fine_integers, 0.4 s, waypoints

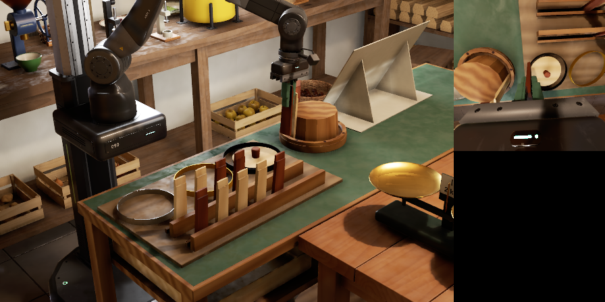R 555 287 184, 1 -9 -100, 6 -99 9, 9. Base. Camera 1838 -976 936, -70 56 -45, 64 77 -4
55529,28669,18404,30526,989,71,906,0,0,0

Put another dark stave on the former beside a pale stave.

53035,36175,17438,30325,3653,131,6,-14,14,0
